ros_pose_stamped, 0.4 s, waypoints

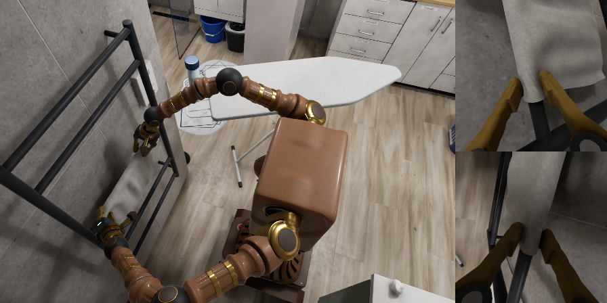R 645 12 1033, 37 26 -89, 92 0 38, 24. L 639 294 1028, 71 -50 -50, -58 0 -82, 25. Camera 103 487 2017, 18 -50 -85, -94 -33 0
right_pose: {position: {x: 0.6446, y: 0.0122, z: 1.0326}, orientation: {x: 0.669, y: 0.706, z: 0.228, w: 0.046}}
right_gripper: {position: 0.0238}
left_pose: {position: {x: 0.6389, y: 0.2936, z: 1.0278}, orientation: {x: -0.523, y: 0.689, z: -0.477, w: 0.153}}
left_gripper: {position: 0.0246}

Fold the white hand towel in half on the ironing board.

right_pose: {position: {x: 0.6388, y: 0.0124, z: 1.0454}, orientation: {x: 0.669, y: 0.706, z: 0.229, w: 0.047}}
right_gripper: {position: 0.0067}
left_pose: {position: {x: 0.6258, y: 0.2944, z: 1.0355}, orientation: {x: -0.522, y: 0.691, z: -0.476, w: 0.154}}
left_gripper: {position: 0.0066}
